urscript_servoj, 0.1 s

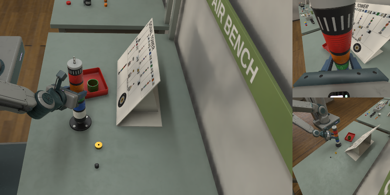R joints 93 61 55 131 21 29 -128, 409 -92 187, 43 75 -50, 87 -50 0, 49. Torso joints 605. Base. Camera 498 -909 1000, 15 68 -72, 99 -12 9
servoj([1.6266, 1.0659, 0.9606, 2.2918, 0.3678, 0.5117, -2.2424])
rq_move(141)
set_torso([0.605])
set_base([0.000, 0.000, 0.0000])

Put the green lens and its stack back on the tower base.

servoj([1.6226, 1.0600, 0.9588, 2.2935, 0.3669, 0.5069, -2.2392])
rq_move(102)
set_base([0.000, 0.000, -0.0003])
